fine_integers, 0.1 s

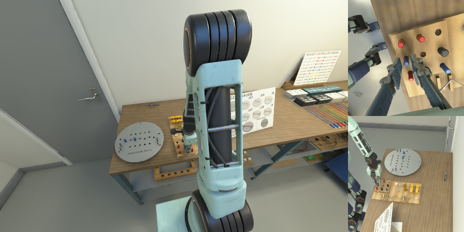R 363 -34 44, 0 0 -100, 100 -1 0, 22. Base. Camera 1 118 693, 71 -15 -69, -20 -98 0
36326,-3376,4359,22309,22070,-18,2222,0,0,0

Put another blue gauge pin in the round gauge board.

36424,-3396,4459,22294,22069,2,24,-10,-2,0
